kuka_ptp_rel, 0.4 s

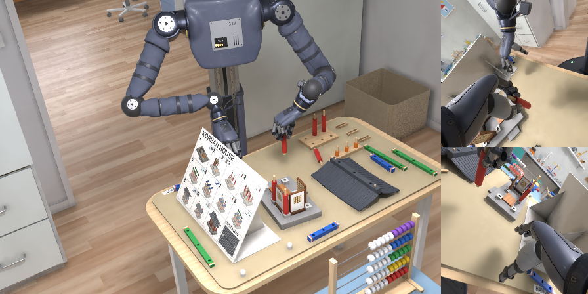R joints 32 35 -89 123 -4 -78 75, 333 -45 102, 0 0 -100, 96 29 0, 96, tips 15 -12 123, 21 106 124, 4 106 125, -13 107 122, -28 104 102. L joints 10 31 -19 113 68 -91 -57, 385 153 178, -1 0 -100, 4 100 0, 12, tips 15 -33 125, 24 -61 126, 6 -60 125, -10 -42 59, -21 -40 54. Torso joints 820. Base. Camera 2047 -252 1263, -83 8 -55, 15 98 -9

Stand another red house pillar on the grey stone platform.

R: PTP_REL {A1 -0.02, A2 -0.03, A3 -0.02, A4 -0.08, A5 -0.03, A6 0.05, A7 0.01}
L: PTP_REL {A1 8.28, A2 -7.49, A3 -4.73, A4 -9.03, A5 -5.03, A6 0.12, A7 1.74}
L: GRIP(0.0)
L: SET_thumb({thumb_x -0.1, thumb_y -0.9, thumb_z -0.4})
L: SET_ring({ring_x 0.1, ring_y -0.8, ring_z -1.3})
